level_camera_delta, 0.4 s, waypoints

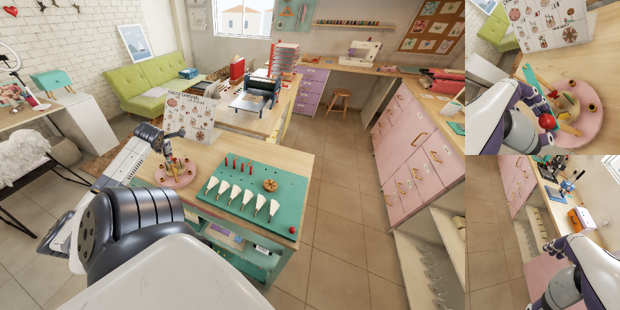R 446 296 104, 0 100 0, 93 0 38, 96, tips 15 -12 123, 21 106 124, 4 106 125, -13 107 122, -28 104 102. L -289 520 562, 1 100 -1, 28 -1 -96, 29, tips 15 -25 124, 23 -69 125, 6 -69 125, -10 -40 66, -21 -39 60. Head 51 42. Camera 719, 0 67 74, 100 0 0

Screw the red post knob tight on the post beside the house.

R500500500 L500500500501454501499t500500500i501500500m500500500r500500500l501500500
